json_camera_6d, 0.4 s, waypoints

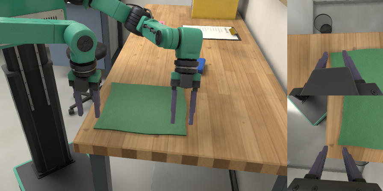R -162 50 775, -3 83 55, 99 9 -10, 40. L 111 71 758, -6 99 15, -100 -7 5, 40. Camera 531, 1 -84 -55
{"right": {"position": [-0.162, 0.050, 0.775], "rotation": [0.133, -0.546, 0.827, 0.991, 0.095, -0.097], "gripper": 0.040}, "left": {"position": [0.111, 0.071, 0.758], "rotation": [-0.064, 0.147, -0.987, -0.996, -0.069, 0.054], "gripper": 0.040}}

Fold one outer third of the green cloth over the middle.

{"right": {"position": [-0.150, 0.057, 0.777], "rotation": [0.133, -0.545, 0.828, 0.991, 0.085, -0.103], "gripper": 0.040}, "left": {"position": [0.117, 0.074, 0.753], "rotation": [-0.111, 0.127, -0.986, -0.992, -0.078, 0.102], "gripper": 0.040}}
